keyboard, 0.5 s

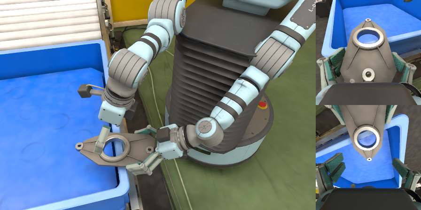R -132 489 363, -34 94 5, -15 0 -99, 120. L -62 588 364, -87 49 5, 6 0 100, 111. Camera 1011, 1 73 68, 100 -1 0

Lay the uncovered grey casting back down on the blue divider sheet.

L> a8 r36 s10 e3 j1 x27
